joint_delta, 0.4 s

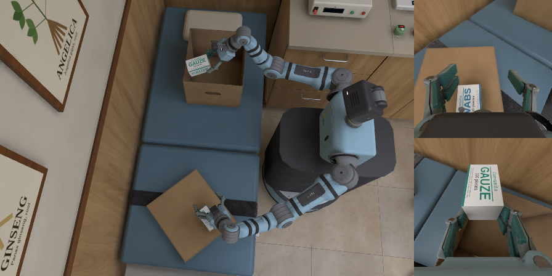R joints 77 13 67 18 -106 158, 628 -271 905, 63 14 -77, 33 -94 11, 59. L joints 59 34 53 64 -95 -59, 576 339 760, 46 -58 -67, -77 -64 2, 100. Torso joints 70. Camera 523 546 2211, 5 -33 -94, -99 -10 -2

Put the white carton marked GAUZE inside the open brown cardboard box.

R533587403478522433498 L502579418506495412500
